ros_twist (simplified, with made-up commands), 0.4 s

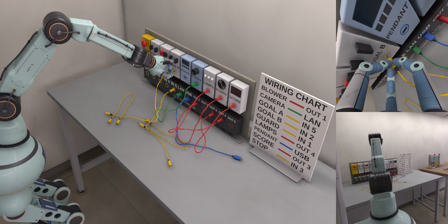R 704 -92 196, 76 14 -64, -63 -11 -77, 6, tips 0 -8 143, 11 3 145, -12 3 145. Base. Camera -138 -1333 1044, 45 67 -59, 83 -56 -1

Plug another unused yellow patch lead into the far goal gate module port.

twist: {linear: {x: 0.011, y: 0.006, z: -0.008}, angular: {x: 0.00, y: 0.00, z: 0.00}}
gripper: {position: 0.000}
thumb: {thumb_x: 0.000, thumb_y: 0.000, thumb_z: 0.000}
index: {index_x: 0.000, index_y: 0.000, index_z: 0.000}
middle: {middle_x: 0.000, middle_y: 0.000, middle_z: 0.000}
cmd_vel: {linear: {x: 0.000, y: 0.000}, angular: {z: 0.000}}
